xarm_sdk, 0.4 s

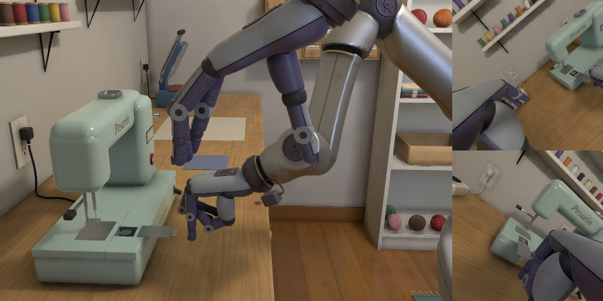R 575 56 68, 34 1 -94, 94 3 34, 0, tips 24 48 88, 22 52 137, 6 36 99, -11 31 88. L 423 293 318, 0 0 -100, -99 -12 0, 106, tips 17 12 136, 28 -115 137, 6 -116 138, -18 -116 134. Camera 329 708 457, 26 -91 -32, -96 -27 -1
right.set_servo_cartesian([574.5, 56.2, 68.5, 159.9, 0.2, 91.8])
right.set_gripper_position(0)
right.move_thumb(23.7, 48.5, 88.2)
right.move_index(22.4, 51.6, 136.9)
right.move_middle(5.5, 36.1, 98.5)
right.move_ring(-10.9, 30.9, 88.5)
left.set_servo_cartesian([422.9, 292.5, 317.6, 180.0, 0.0, -83.4])
left.set_gripper_position(850)
left.move_thumb(16.5, 12.1, 135.8)
left.move_index(28.4, -114.9, 137.3)
left.move_middle(5.5, -115.6, 137.8)
left.move_ring(-17.6, -116.0, 133.8)

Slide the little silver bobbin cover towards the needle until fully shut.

right.set_servo_cartesian([584.6, 57.4, 68.6, 159.9, 0.1, 91.9])
right.move_thumb(23.6, 48.7, 88.9)
right.move_index(22.3, 51.7, 137.1)
right.move_middle(5.5, 35.9, 98.9)
right.move_ring(-11.0, 30.8, 88.3)
